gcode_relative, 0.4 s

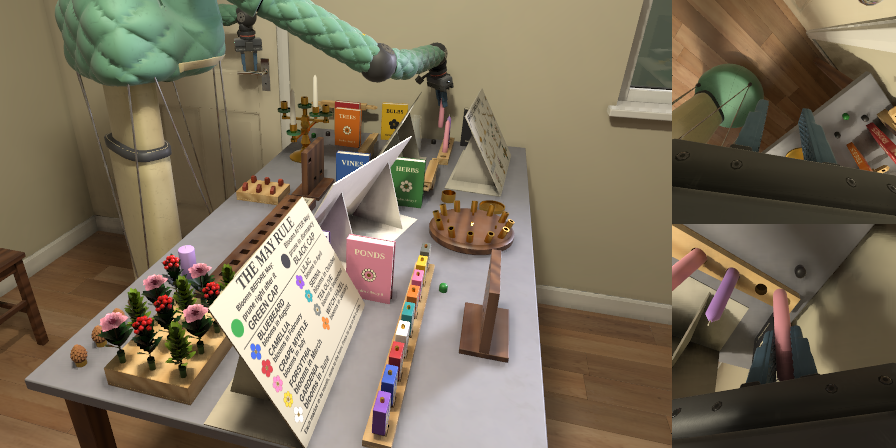R 1001 -391 187, 27 -7 -96, 24 97 0, 16. L 525 282 293, 0 0 -100, 89 -45 1, 36. Base. Camera -764 -1639 750, 60 64 -47, 73 -68 0

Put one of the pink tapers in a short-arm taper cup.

T1 G91 G1 X-35.0 Y17.6 Z80.3 A-0.1 B0.0 C17.8 S8.6
T2 G91 G1 X0.7 Y0.2 Z-0.4
